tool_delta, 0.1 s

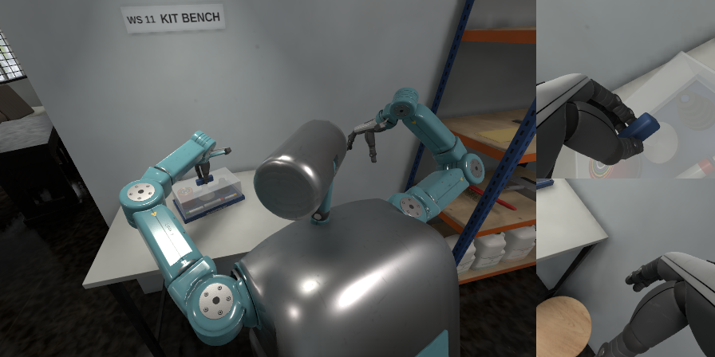R 315 393 772, 0 100 0, -48 0 88, 96, tips 15 -12 123, 21 106 124, 4 106 125. L -276 503 810, -1 100 1, 58 2 -81, 10, tips 14 -33 125, 24 -58 126, 6 -59 125. Base. Camera 616, -2 53 85, 100 4 0

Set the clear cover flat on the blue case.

R500500500 L500500502500500500490t504473489i497515494m499512494 B500500500
